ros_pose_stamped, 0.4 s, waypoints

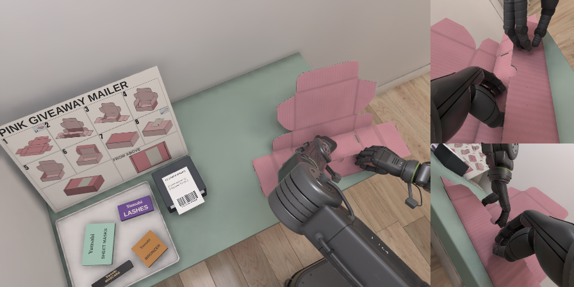R 428 -43 821, 42 23 -88, 77 42 47, 6, tips 12 30 104, 18 49 105, 3 49 105, -10 45 100, -23 51 92. L 500 36 795, -4 -3 -100, -41 91 -2, 44, tips 12 -11 104, 18 -68 105, 3 -68 105, -11 -68 102, -23 -71 91. Base. Camera 296 489 1738, 38 -17 -91, -43 -90 0
right_pose: {position: {x: 0.4279, y: -0.0434, z: 0.8210}, orientation: {x: 0.494, y: 0.834, z: 0.211, w: 0.124}}
right_gripper: {position: 0.0057}
right_thumb: {thumb_x: 0.0123, thumb_y: 0.0302, thumb_z: 0.1044}
right_index: {index_x: 0.0177, index_y: 0.0485, index_z: 0.1054}
right_middle: {middle_x: 0.0034, middle_y: 0.0486, middle_z: 0.1051}
right_ring: {ring_x: -0.0100, ring_y: 0.0455, ring_z: 0.0997}
right_little: {little_x: -0.0233, little_y: 0.0513, little_z: 0.0921}
left_pose: {position: {x: 0.5004, y: 0.0363, z: 0.7948}, orientation: {x: 0.210, y: -0.977, z: 0.013, w: 0.021}}
left_gripper: {position: 0.0442}
left_thumb: {thumb_x: 0.0124, thumb_y: -0.0115, thumb_z: 0.1040}
left_index: {index_x: 0.0177, index_y: -0.0683, index_z: 0.1054}
left_middle: {middle_x: 0.0035, middle_y: -0.0684, middle_z: 0.1050}
left_ring: {ring_x: -0.0107, ring_y: -0.0684, ring_z: 0.1023}
left_little: {little_x: -0.0230, little_y: -0.0706, little_z: 0.0915}
base: {forward: 0.0000, left: 0.0000, turn_left: 0.000}

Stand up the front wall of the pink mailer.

right_pose: {position: {x: 0.4031, y: -0.0541, z: 0.8302}, orientation: {x: 0.553, y: 0.804, z: 0.213, w: 0.049}}
right_gripper: {position: 0.0380}
right_thumb: {thumb_x: 0.0122, thumb_y: 0.0124, thumb_z: 0.1044}
right_index: {index_x: 0.0177, index_y: 0.0665, index_z: 0.1054}
right_middle: {middle_x: 0.0033, middle_y: 0.0659, middle_z: 0.1051}
right_ring: {ring_x: -0.0121, ring_y: 0.0766, ring_z: 0.1025}
right_little: {little_x: -0.0233, little_y: 0.0658, little_z: 0.0922}
left_pose: {position: {x: 0.4974, y: 0.0370, z: 0.7862}, orientation: {x: 0.209, y: -0.978, z: 0.014, w: 0.025}}
left_gripper: {position: 0.0462}
left_thumb: {thumb_x: 0.0113, thumb_y: -0.0095, thumb_z: 0.1040}
left_index: {index_x: 0.0177, index_y: -0.0684, index_z: 0.1054}
left_middle: {middle_x: 0.0042, middle_y: -0.0693, middle_z: 0.1066}
left_ring: {ring_x: -0.0107, ring_y: -0.0677, ring_z: 0.1023}
left_little: {little_x: -0.0232, little_y: -0.0699, little_z: 0.0914}
base: {forward: 0.0000, left: -0.0001, turn_left: 0.000}
